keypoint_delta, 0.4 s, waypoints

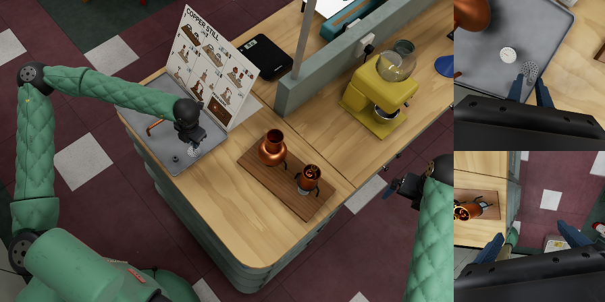R 465 950 310, 0 100 0, 88 0 -47, 110. L -143 1215 638, 0 100 0, 79 0 -62, 26. Camera 1291, -1 90 44, 100 1 0

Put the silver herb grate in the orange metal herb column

R500500500500500499500499500 L499502497500499503500499502
